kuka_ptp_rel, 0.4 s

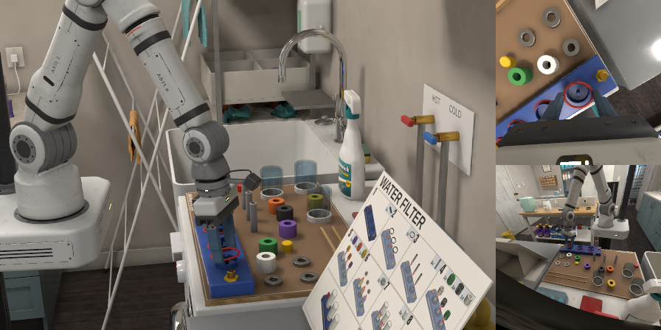R joints 31 24 125 2 24 -10, 445 -231 75, 11 -5 -99, -39 -92 0, 57. Torso joints 525. Base. Camera 450 -1549 708, 3 94 -33, 100 -5 -3

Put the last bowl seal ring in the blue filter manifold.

PTP_REL {A1 0.18, A2 0.11, A3 0.30, A4 0.92, A5 -0.77, A6 -1.06}
GRIP(47.3)
